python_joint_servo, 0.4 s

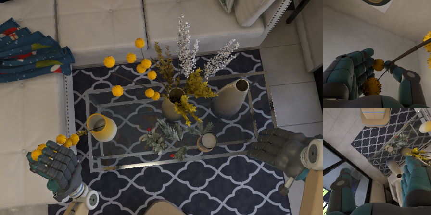R joints 81 -10 37 11 -111 -58, 617 44 1239, 0 -1 -100, 1 100 -1, 156, tips 0 -96 181, 43 93 184, 14 93 184, -14 93 184, -43 93 184. L joints -29 32 83 73 97 -95, 153 653 1200, 18 64 75, -58 68 -45, 28, tips 0 34 180, 43 -19 183, 14 -20 183, -14 -20 183, -43 -19 183. Torso joints 720. Camera 346 318 2223, 17 13 -98, 62 -78 0
right.servo_j([1.408, -0.177, 0.640, 0.187, -1.940, -1.018])
right.gripper.move(0.156)
right.move_thumb(0.000, -0.096, 0.181)
right.move_index(0.043, 0.093, 0.184)
right.move_middle(0.014, 0.093, 0.184)
right.move_ring(-0.014, 0.093, 0.184)
right.move_little(-0.043, 0.093, 0.184)
left.servo_j([-0.514, 0.556, 1.448, 1.274, 1.694, -1.652])
left.gripper.move(0.028)
left.move_thumb(0.000, 0.034, 0.180)
left.move_index(0.043, -0.019, 0.183)
left.move_middle(0.014, -0.020, 0.183)
left.move_ring(-0.014, -0.020, 0.183)
left.move_little(-0.043, -0.019, 0.183)
torso.move(0.720)

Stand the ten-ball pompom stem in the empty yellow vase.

right.servo_j([1.408, -0.177, 0.640, 0.188, -1.941, -1.017])
left.servo_j([-0.500, 0.549, 1.425, 1.268, 1.694, -1.642])
left.gripper.move(0.013)
left.move_thumb(0.000, 0.021, 0.176)
left.move_index(0.043, -0.014, 0.181)
left.move_middle(0.014, -0.013, 0.180)
left.move_ring(-0.014, -0.013, 0.180)
left.move_little(-0.043, -0.014, 0.181)
